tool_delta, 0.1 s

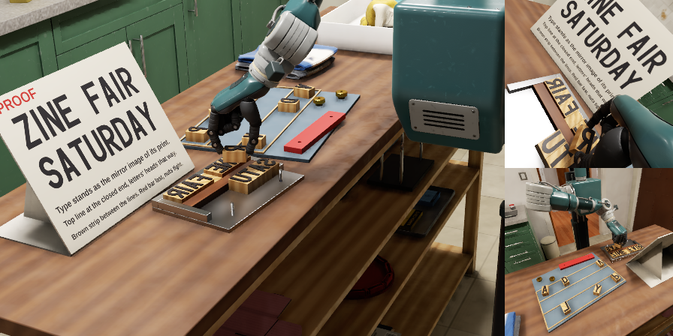R -58 589 1386, 0 100 0, -99 0 12, 23, tips 15 21 124, 15 73 125, 7 45 63, -10 43 56, -22 42 51. Base. Camera 664, -2 41 91, 100 5 0

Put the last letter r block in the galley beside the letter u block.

R524500501500500521485t501512498i501488498m500500500r500499500l500500500 B500500500
